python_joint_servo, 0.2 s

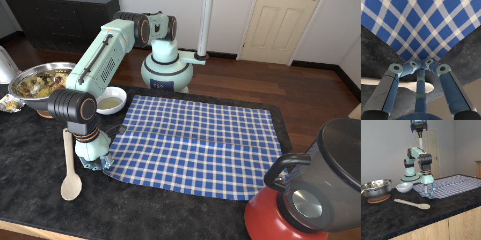R joints 3 60 37 0 75 -19, 685 -40 40, 1 0 -100, 96 27 1, 0, tips 0 -7 146, 5 2 146, -9 5 147. Torso joints 292. Camera 944 243 570, -69 -9 -72, -17 99 3
arm.servo_j([0.056, 1.051, 0.654, 0.004, 1.308, -0.327])
arm.gripper.move(0.000)
arm.move_thumb(0.000, -0.007, 0.146)
arm.move_index(0.005, 0.002, 0.146)
arm.move_middle(-0.009, 0.005, 0.147)
torso.move(0.292)

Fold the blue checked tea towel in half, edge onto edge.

arm.servo_j([0.055, 0.993, 0.683, 0.005, 1.337, -0.345])
arm.gripper.move(0.033)
arm.move_thumb(0.000, 0.017, 0.130)
arm.move_index(-0.024, -0.014, 0.119)
arm.move_middle(0.024, -0.014, 0.119)
